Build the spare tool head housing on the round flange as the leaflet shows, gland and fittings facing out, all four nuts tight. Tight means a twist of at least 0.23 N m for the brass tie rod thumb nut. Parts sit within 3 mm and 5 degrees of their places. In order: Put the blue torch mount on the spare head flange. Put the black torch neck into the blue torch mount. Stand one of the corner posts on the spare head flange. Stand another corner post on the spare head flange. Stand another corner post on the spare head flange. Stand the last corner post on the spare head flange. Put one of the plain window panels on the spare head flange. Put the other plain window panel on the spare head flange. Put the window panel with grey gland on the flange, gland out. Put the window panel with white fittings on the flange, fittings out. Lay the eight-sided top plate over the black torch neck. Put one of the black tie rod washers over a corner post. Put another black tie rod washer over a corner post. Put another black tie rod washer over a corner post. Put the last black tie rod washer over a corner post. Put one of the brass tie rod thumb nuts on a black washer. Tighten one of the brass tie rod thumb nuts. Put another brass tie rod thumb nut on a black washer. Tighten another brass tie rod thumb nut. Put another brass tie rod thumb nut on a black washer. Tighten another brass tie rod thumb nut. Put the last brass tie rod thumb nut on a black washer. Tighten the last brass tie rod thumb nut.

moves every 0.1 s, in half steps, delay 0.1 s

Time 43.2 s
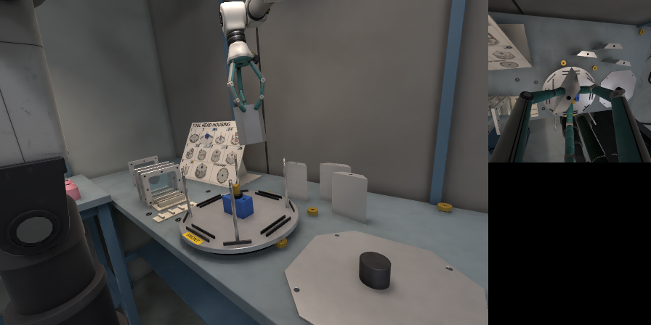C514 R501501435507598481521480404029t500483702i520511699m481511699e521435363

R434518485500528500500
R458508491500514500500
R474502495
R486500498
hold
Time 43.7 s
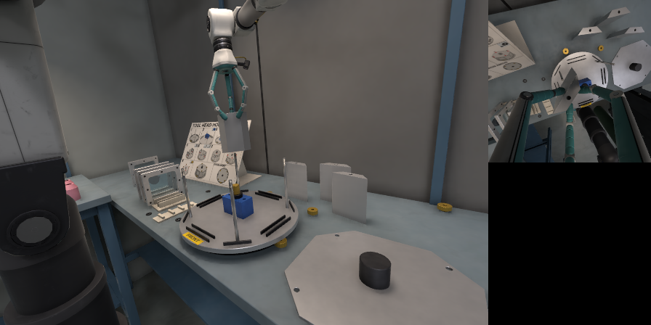C514 R489506432503598480500480402029t500483702i520511699m481511699e521438364

hold
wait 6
R494496498
hold
hold
hold
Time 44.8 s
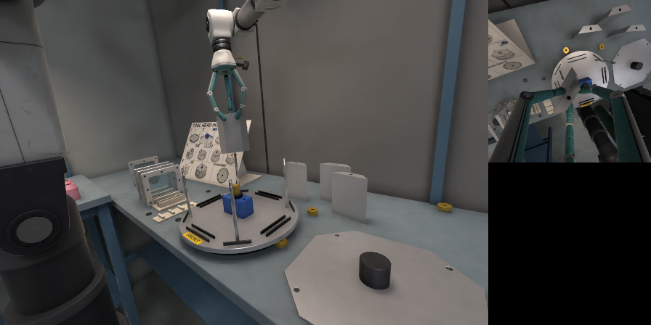C514 R488506432502598480500480402029t500483702i520511699m481511699e521438364

hold
R498494494514500502500
R496494490526500505500
R498492488528500505500
hold
R496494494510500502500
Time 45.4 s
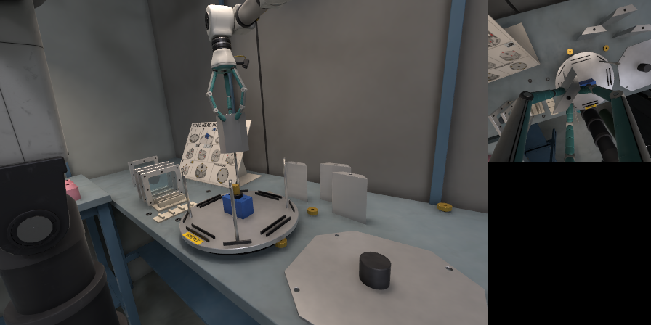C514 R488506432501599490501490401029t500483702i520511699m481511699e527438359

hold
hold
hold
R496494500
hold
hold
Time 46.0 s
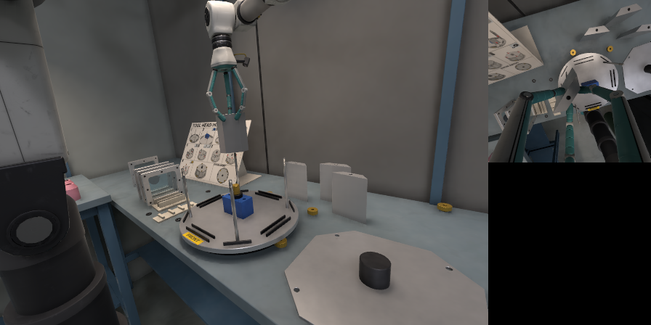C514 R488506432500600494501494400029t500483702i520511699m481511699e529438357

R496494500502500500500
R498494500506500500500
hold
R498496500
R498500500
R496504500
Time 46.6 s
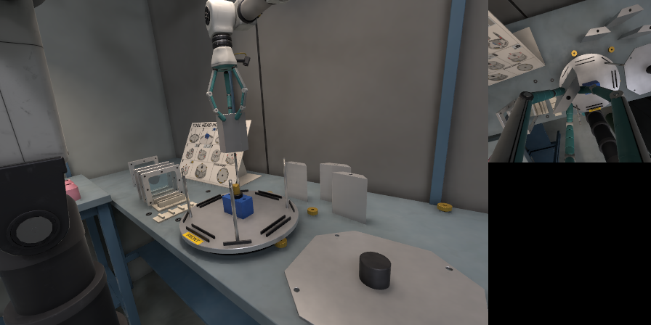C514 R488506432500600496501496400029t500483702i520511699m481511699e530438356

R496508500
R498510500
R498508500
hold
hold
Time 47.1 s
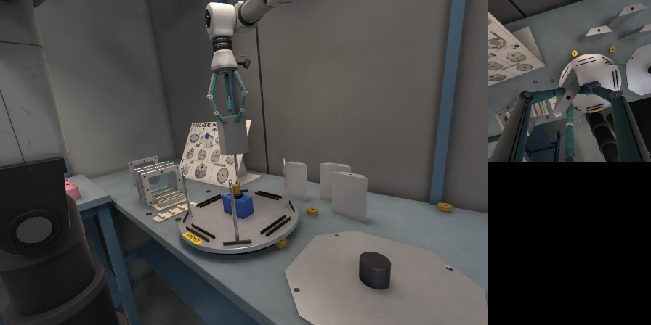C514 R488508432500600496501496400029t500483702i520511699m481511699e530440356

hold
hold
R496518500
R496542500
R496574500
R496594500
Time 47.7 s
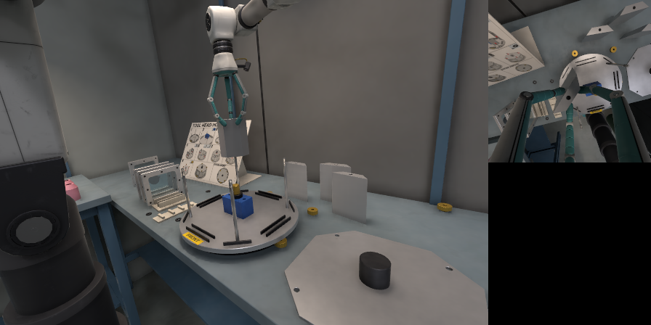C514 R488513432500600496501496400029t500483702i520511699m481511699e530443356

R498606500
R496610498
R496608500
R496600500
R498578500
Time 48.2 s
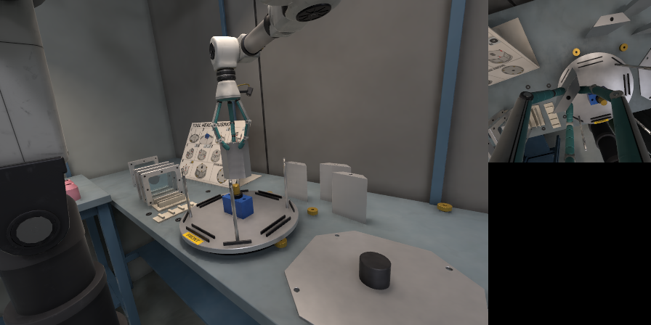C514 R488531432500600496501496400029t500483702i520511699m481511699e531452357

R498554500
R498532500502500498500
R496518500
hold
hold
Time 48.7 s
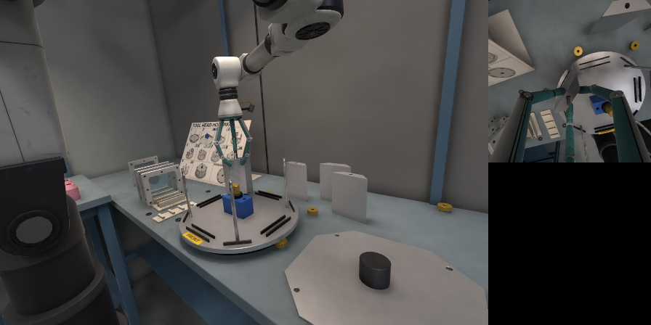C514 R488543432500600497501497400028t500483702i520511699m481511699e530458357

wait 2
R498498500t500506499i500500501m500500501
R498496500t500501500i500500501m500500501
R498492500t500499500i501500500m499500500
R498482500t500498499i502499499m498499499
R496458500t500498499i503500499m497500499
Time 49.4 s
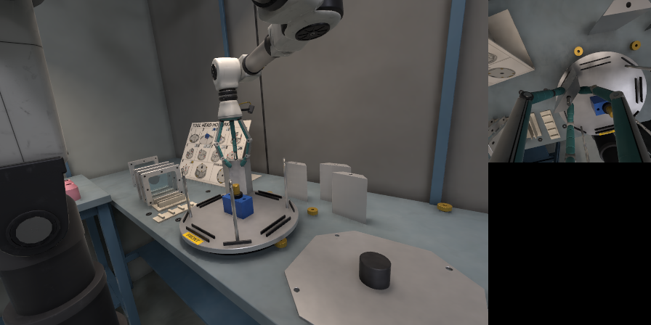C514 R488544432500600497501497400032t500481703i520514699m480514700e530458357

R502434500t500498500i503500500m497500500
R528422497500504500500t500491499i508503500m492503500
R562426493500514500500t500485498i513507500m487506500
R608448490500540500500t500486498i513507500m488507500
R644472489502568500500i507504500m494504500
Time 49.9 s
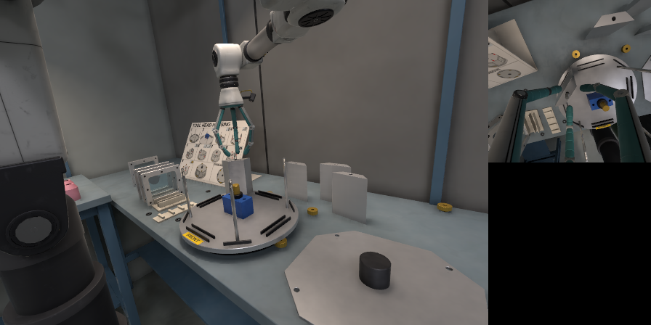C514 R492533432501600497499497400052t500471701i529517699m471517699e532453355

R666502491502590500500i501500500m500501500
R670528491504600500500t500500499i498499501m502499501
R660554493502600498500t500501500i496498501m503498501
R642566495502592498500i496498500m503498500
R606562498502570498500
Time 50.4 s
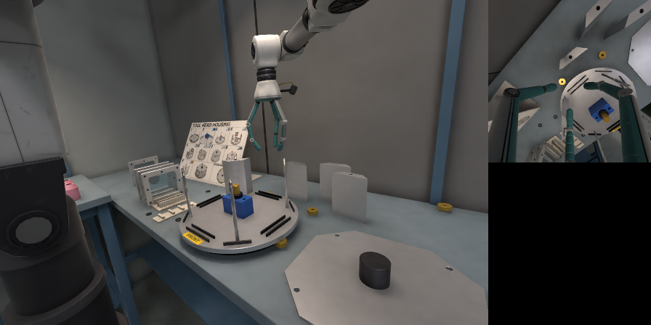C514 R522534430499600499447498415064t500464699i534520700m467520700e541453344

R572548499502544498500
R540530499
R518516498
R506506500500504498500
R502502500500502498500
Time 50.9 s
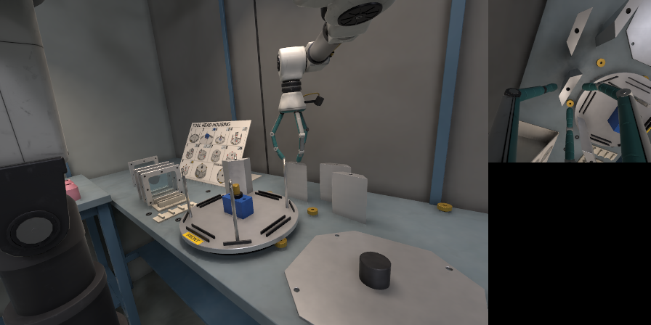C514 R537543430499600500423499436060t500464700i532518699m469518700e542458341

hold
R498498500
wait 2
R496510498
R498524498
R498538498
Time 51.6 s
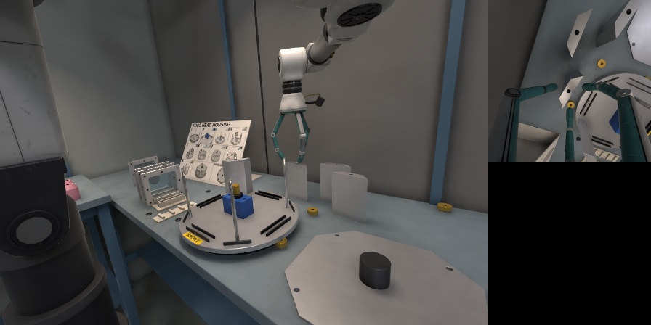C514 R538544430500600500423500437060t500464700i532518699m469518700e542459342

R500540500
R500532504
R502520504
R502508504
R502502502500500498500
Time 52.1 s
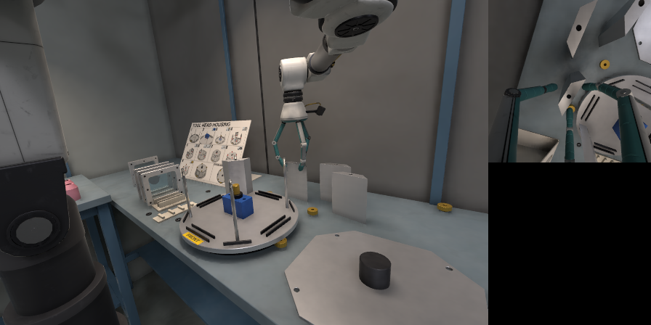C514 R538551430500600500423500436060t500464700i532518699m469518700e541462342

hold
R498498500
hold
hold
Rt500512501i487493500m512493500
Rt500511502
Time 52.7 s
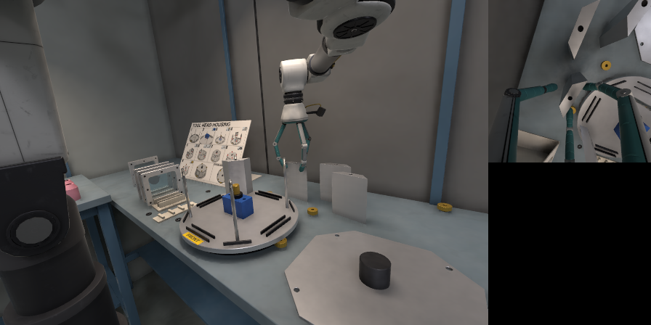C514 R539551430500600500423500436059t500465700i531518699m469518700e541462343

Rt500512501i487492500m513492500
Rt500514499i495497500m505497500
Rt500516498i500499500m501499500
Rt500516498i502500500m498500500
Rt500517497i503497500m497497499
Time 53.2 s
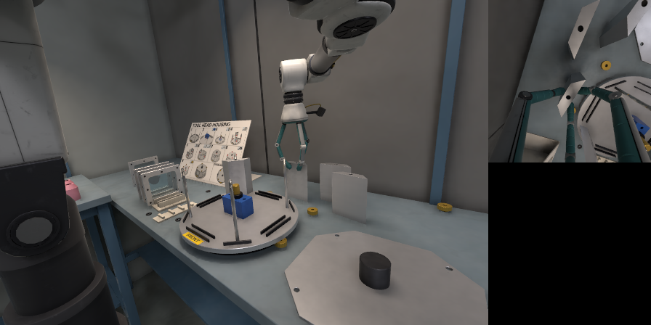C514 R539551430500600500423500436028t500484701i518514700m482514700e541462343

Rt500519495i504493499m497493498
Rt500522493i504487499m497487498
Rt500523491i504483498m497482497
Rt500523491i502482498m500481498
hold
hold
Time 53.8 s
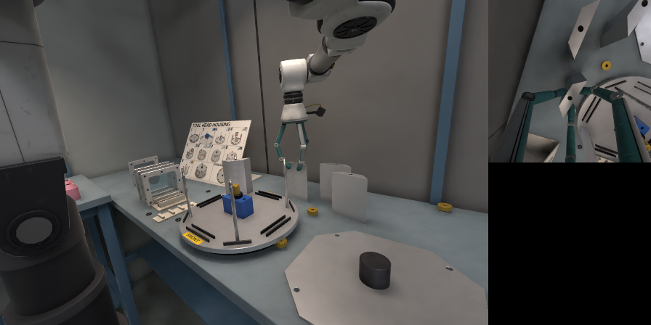C514 R539551430501600500423500436028t500487702i519515700m481515699e541462342

R496490500
R494480498
R482466492500502500500
R464448483500504500500
R437428467500514500500
R411408452500526500500
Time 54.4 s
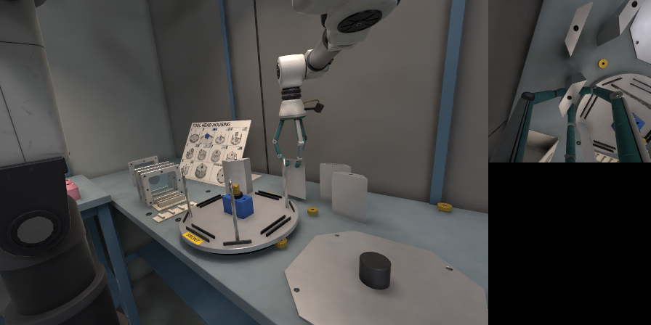C514 R535545428501600500421500438028t500486702i519514700m481515700e543459340

R389396440500536502500
R375390433500542502500
R367394429498546502500e512442476
R361396429498546502500
R359400429498546502500
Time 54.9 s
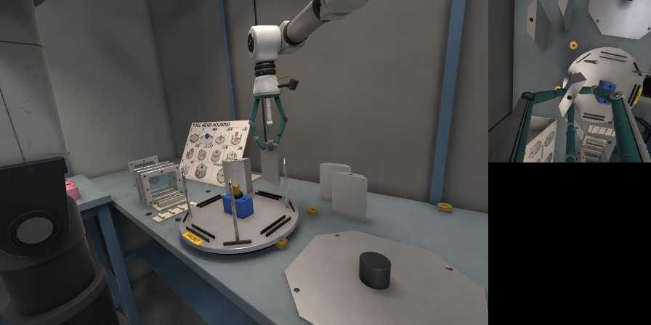C514 R515528418500600501409501458029t500486702i520514700m481514700e546451335

R355404429498546502500
R351410431498548502500
R347416435498546502500
R341424441498540502500
R337434445498530500500
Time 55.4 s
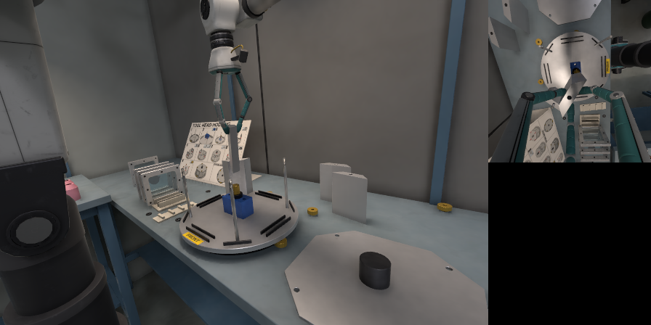C514 R487511405500600501401500488029t500486702i520514700m481514700e545440336

R339450453498520500500e445454567
R347466463
R376484475
R412494486
R448498495
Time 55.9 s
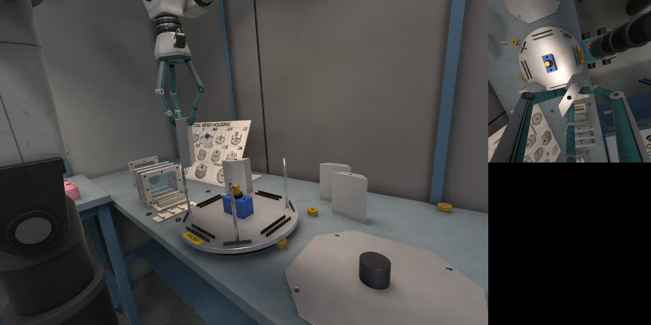C514 R458504398501600500400501500029t500486702i520514700m481514700e534431349

R472498497
hold
R492496500
R494496500
hold
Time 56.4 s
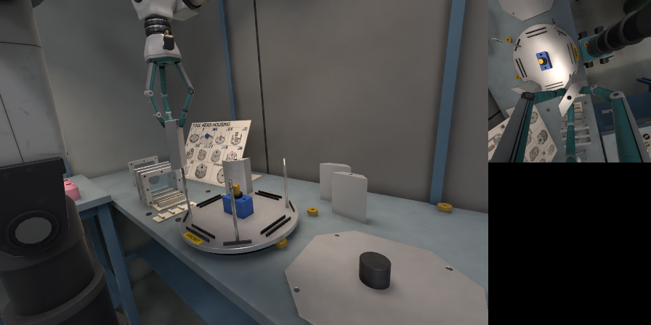C514 R454504397500600500400500500029t500486702i520514700m481514700e531431353

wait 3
R494496500500500498500
R490498500500500492500
R488498500500500490500
R490500500
R492502500
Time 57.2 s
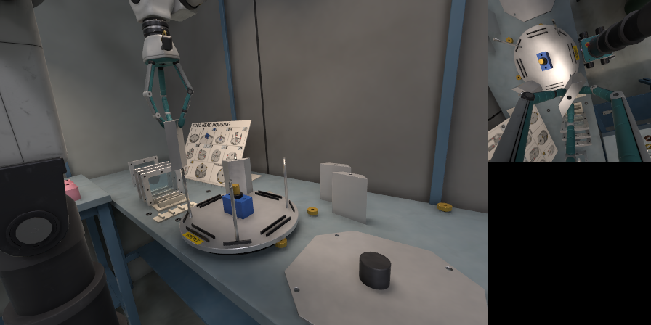C514 R453505397503600500400503500029t500486702i520514700m481514700e529430355

R496506498
R498510498
R498512498
R496510500
hold
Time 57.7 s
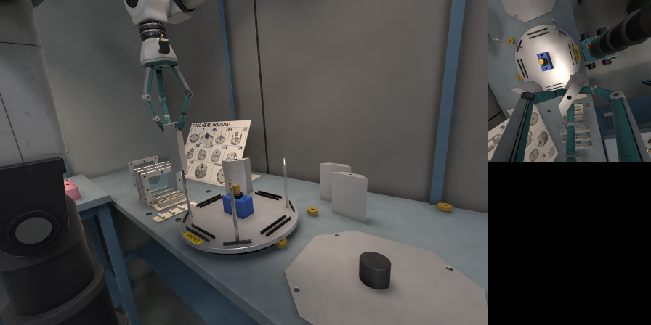C514 R453506397504600500400504500029t500486702i520514700m481514700e528430356

R498494500
hold
hold
hold
hold
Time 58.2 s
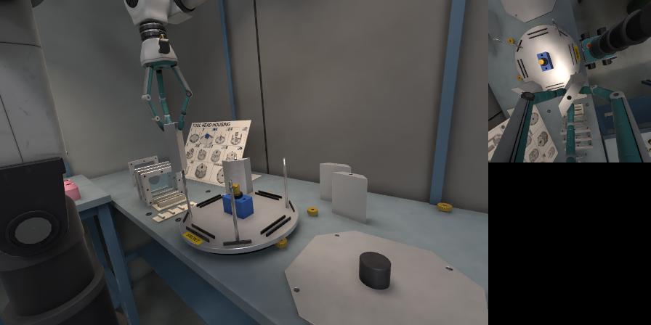C514 R453506397504600500400504500029t500486702i520514700m481514700e528430356

hold
R496492500
R496488500
hold
R496488500
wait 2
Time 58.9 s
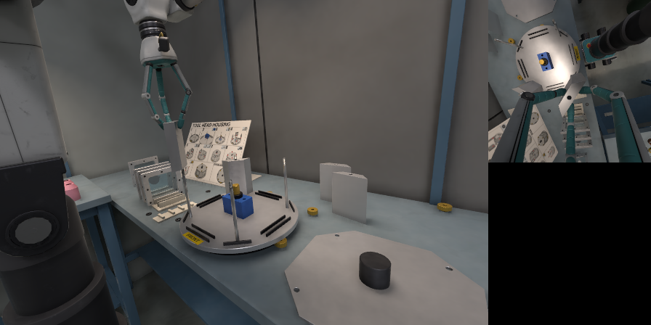C514 R453505397504600500400504500029t500486702i520514700m481514700e528430356

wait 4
R498496498500500498500
hold
hold
R498500500
R498504500
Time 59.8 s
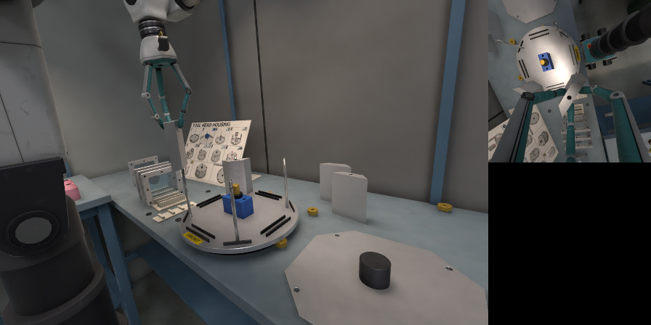C514 R453505397505600500400505500029t500486702i520514700m481514700e528429356

R498510500
R496510500
R496510500
hold
hold
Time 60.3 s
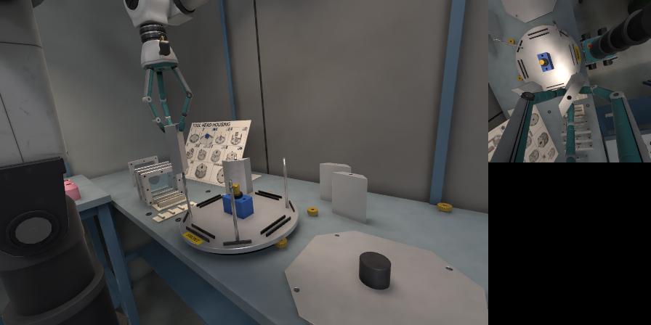C514 R453507397505600500400505500029t500486702i520514700m481514700e528430356

hold
hold
R496518498
R496544498
R496574498
R498594500
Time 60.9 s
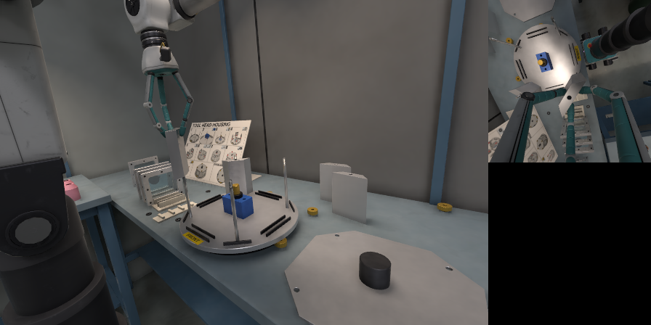C514 R453513397505600500400505500029t500486702i520514700m481514700e528434357

R498606500
R496612500
R496608500
R496600498
R496578498502500500500
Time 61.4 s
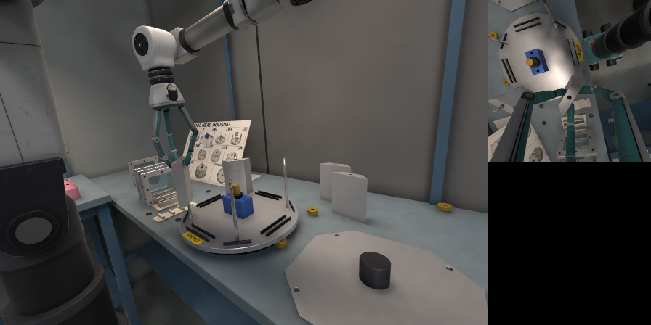C514 R453533397505600500400505500029t500486702i520514700m481514700e528443359

R498556498
R498532498
R498518498
hold
hold
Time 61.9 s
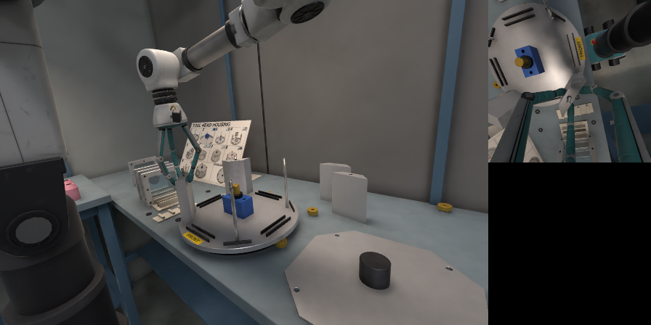C514 R453543397505600501400505500029t500486702i520514700m480514700e528450360

R496498500
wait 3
Rt500504499i500498500m500498500
Rt500499500i499500500m500500501
R498490500i501500500m499500500
R498484500t500499500i502500500m498500500
R498468500t500499499i503500500m497500499
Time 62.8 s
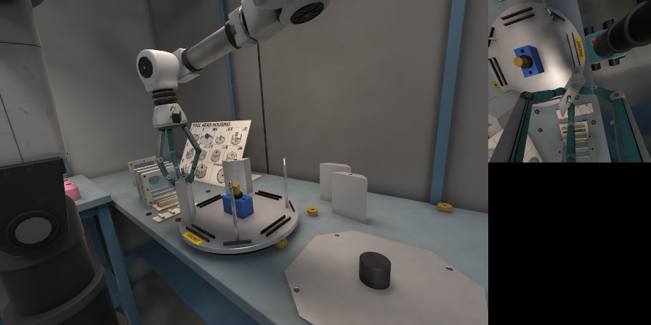C514 R453543397505600501400505500032t500484702i520516700m480516700e528450360

R502456500t500498500i503501500m497501500
R528448507t500491498i508503499m492503499
R560448513t500484498i512504499m488504499
R600450524t500483498i513505500m487505500
R629456531500498500500t500490499i508503500m493503500
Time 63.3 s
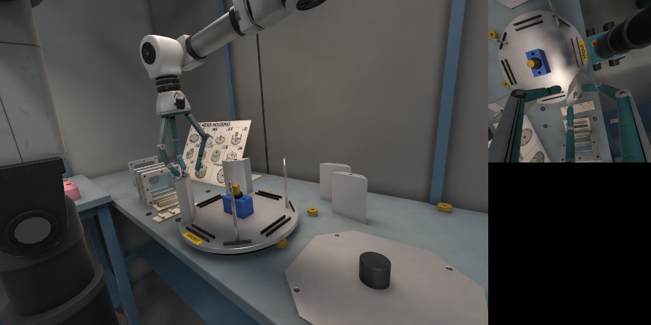C514 R458535398505600501400505499057t500470700i532519699m468519699e530446357

R649464535500492500500i502500500m499500500
R661470535500484500500i498499500m502498500
R665478535500474500500t500501500i496498500m503498500
R665484535500464500500i496498500m504498500e550496417
R665490535498456500500i497498500m503498500
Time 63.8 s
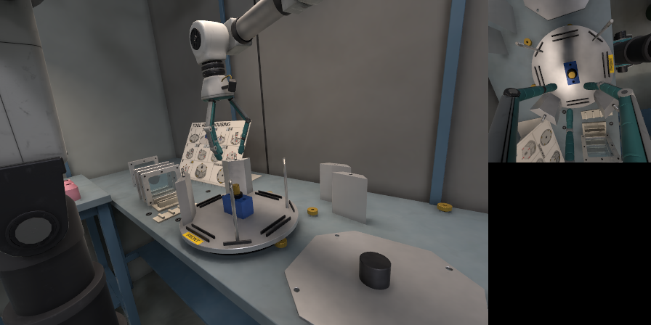C514 R491528405504600501401504488062t500464699i533520700m467519700e545444337

R667496533498452502500
R667504531498452502500i499499500
R667512529500452502500
R667518527500452500500
R666524523500450500500
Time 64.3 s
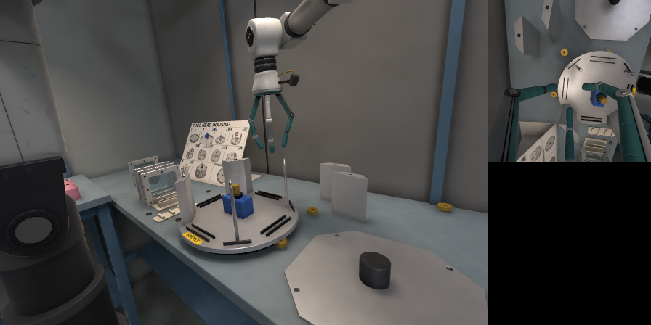C514 R521529411501600501408501461060t500464699i532518700m469518700e549445328

R664534521498450500500
R662542517498452500500
R650550511500462500500
R634552507500474500500
R602546502
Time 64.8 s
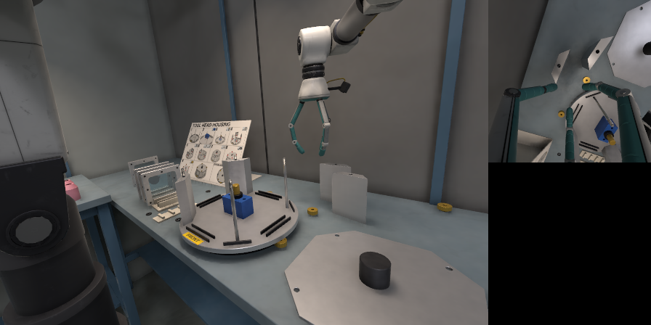C514 R552537415500600500424499435060t500464699i532518700m469518700e550451326

R570534501
R538520501
R520510500502498496500
hold
hold
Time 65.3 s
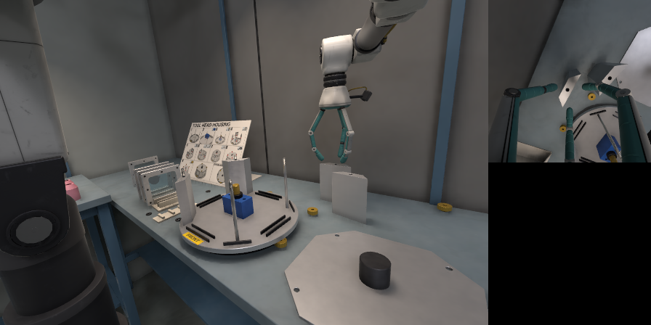C514 R564543415500600500427500432060t500464699i532518700m469518700e550456328

hold
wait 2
R498512500500496500500
R500526500500492502500
R500542502
R500544502500494500500
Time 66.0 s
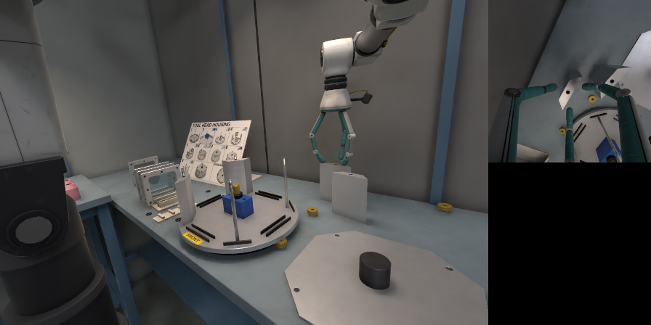C514 R565545415500600500429500430060t500464699i532518700m469518700e550457328

R502534504
R502520506
R502510504
hold
hold
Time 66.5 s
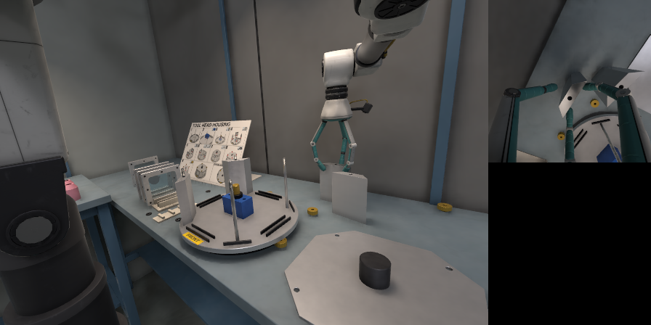C514 R566551416500600500430500428060t500464699i532518700m469518700e549460329

hold
Rt500514500i489494500m510494500
Rt500510502i488493500m512493500
Rt500511502i486492500m514492500
Rt500512501i495497500m506496500
Rt500515499i499499500m501499500
